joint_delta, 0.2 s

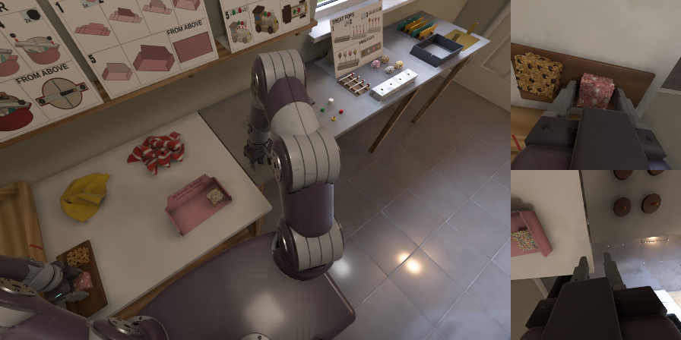R joints 17 35 29 96 0 21 -26, 422 -295 129, 0 0 -100, 15 -99 0, 30. L joints 36 55 23 90 0 11 -121, 369 411 31, 0 0 -100, -100 -8 0, 72. Torso joints 801. Base. Camera 3 -35 863, 46 -27 -84, -51 -86 0

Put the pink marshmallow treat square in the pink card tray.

L501501499499499502500477 B500500500
